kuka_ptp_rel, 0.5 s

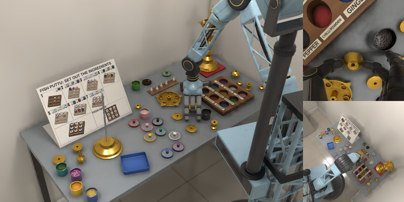R joints -7 39 12 119 -23 28 -119, 583 142 21, -5 -7 -100, -91 41 1, 49, tips 0 -38 161, 30 99 174, 0 34 161, -30 102 173. Torso joints 459. Base. Camera -792 842 1284, 74 -25 -63, -32 -95 0

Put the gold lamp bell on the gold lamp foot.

PTP_REL {A1 -0.98, A2 -5.52, A3 0.13, A4 -0.67, A5 7.38, A6 6.18, A7 10.08}
GRIP(34.0)
SET_thumb({thumb_x 0.0, thumb_y 1.0, thumb_z 0.1})
SET_index({index_x 0.0, index_y -2.8, index_z 1.4})
SET_middle({middle_x 0.0, middle_y -1.1, middle_z -0.4})
SET_ring({ring_x 0.0, ring_y -3.7, ring_z 1.2})
